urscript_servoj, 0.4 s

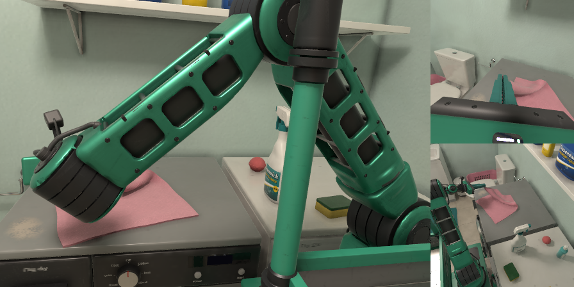R joints -102 37 -4 100 70 7 48, 497 593 999, 91 27 -31, 29 -96 0, 3. Camera -219 408 1266, 94 -21 -28, -20 -98 7
servoj([-1.7792, 0.6499, -0.0685, 1.7500, 1.2293, 0.1293, 0.8309])
rq_move(249)

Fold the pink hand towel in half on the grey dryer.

servoj([-1.7553, 0.6063, -0.0841, 1.7079, 1.2088, 0.1336, 0.7431])
rq_move(253)
